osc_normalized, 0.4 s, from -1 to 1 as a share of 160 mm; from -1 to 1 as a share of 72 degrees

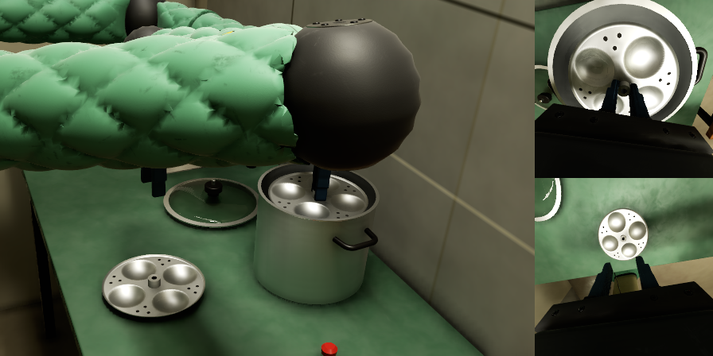R 486 -120 1001, 0 0 -100, 0 -100 0, 42. L 776 -178 958, 0 0 -100, -39 -92 0, 20. Base. Camera 190 -975 1485, 46 76 -46, 87 -48 7

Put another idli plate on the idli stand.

[0.000, 0.000, 0.000, 0.000, 0.000, 0.000, 0.24, 0.001, 0.000, -0.049, 0.000, 0.000, 0.000, 1.00, 0.000, 0.000, 0.000]
